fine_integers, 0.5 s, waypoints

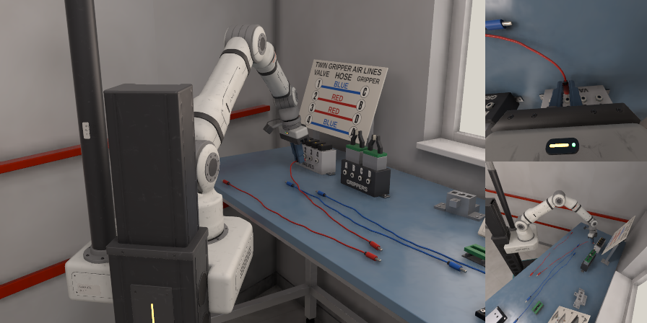R 718 -189 52, 16 -20 -97, 78 63 0, 11. Base. Camera -984 -329 539, 94 19 -28, 19 -98 -2
71840,-18941,5196,12485,26241,-1625,1102,0,0,0

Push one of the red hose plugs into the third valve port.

72385,-19701,5209,12344,26214,-1577,6,-7,0,1
